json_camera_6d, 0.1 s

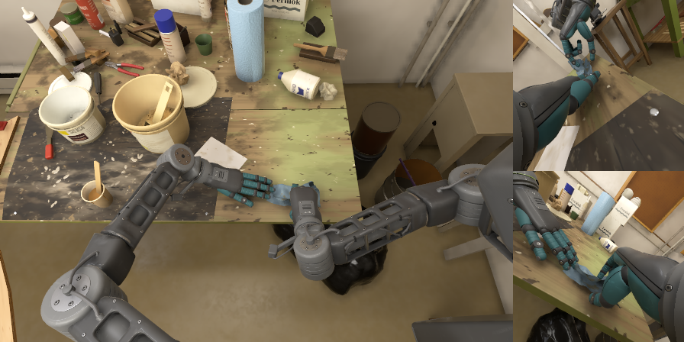R 104 84 806, 3 11 99, -1 -99 11, 20, tips 15 24 124, 15 74 125, 6 44 75, -10 40 66. L -57 67 889, 21 37 91, -97 -3 24, 31, tips 56 -104 74, 27 -145 95, 5 -155 100, -18 -145 97. Base. Camera 1587, -4 -46 -89
{"right": {"position": [0.104, 0.084, 0.806], "rotation": [-0.999, 0.015, 0.031, -0.011, -0.994, 0.106], "gripper": 0.020, "thumb": [0.015, 0.024, 0.124], "index": [0.015, 0.074, 0.125], "middle": [0.006, 0.044, 0.075], "ring": [-0.010, 0.040, 0.066]}, "left": {"position": [-0.057, 0.067, 0.889], "rotation": [-0.116, 0.929, -0.351, -0.970, -0.030, 0.240], "gripper": 0.031, "thumb": [0.056, -0.104, 0.074], "index": [0.027, -0.145, 0.095], "middle": [0.005, -0.155, 0.100], "ring": [-0.018, -0.145, 0.097]}, "base": [0.000, 0.000, 0.000]}

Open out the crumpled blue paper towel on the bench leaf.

{"right": {"position": [0.108, 0.096, 0.794], "rotation": [-0.999, 0.016, 0.034, -0.012, -0.991, 0.130], "gripper": 0.023, "thumb": [0.015, 0.021, 0.124], "index": [0.015, 0.074, 0.125], "middle": [0.006, 0.044, 0.075], "ring": [-0.010, 0.040, 0.066]}, "left": {"position": [-0.061, 0.073, 0.897], "rotation": [-0.115, 0.927, -0.357, -0.981, -0.049, 0.188], "gripper": 0.016, "thumb": [0.056, -0.104, 0.074], "index": [0.027, -0.132, 0.108], "middle": [0.004, -0.141, 0.114], "ring": [-0.018, -0.145, 0.097]}, "base": [0.000, 0.000, 0.000]}
